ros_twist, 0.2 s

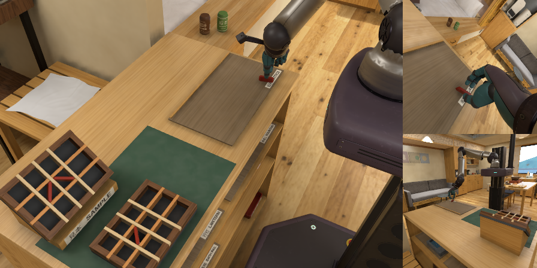R 399 -303 46, 0 0 -100, 24 -97 0, 21, tips 15 29 124, 24 65 125, 6 65 126, -10 40 66, -21 39 59. Base. Camera 120 689 810, 32 -61 -73, -88 -47 0

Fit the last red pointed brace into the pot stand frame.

twist: {linear: {x: -0.001, y: 0.000, z: -0.022}, angular: {x: 0.00, y: 0.00, z: 0.00}}
gripper: {position: 0.021}
thumb: {thumb_x: 0.000, thumb_y: 0.000, thumb_z: 0.000}
index: {index_x: 0.000, index_y: 0.000, index_z: 0.000}
middle: {middle_x: 0.000, middle_y: 0.000, middle_z: 0.000}
ring: {ring_x: 0.000, ring_y: 0.000, ring_z: 0.000}
little: {little_x: 0.000, little_y: 0.000, little_z: 0.000}
cmd_vel: {linear: {x: 0.000, y: 0.000}, angular: {z: 0.00}}
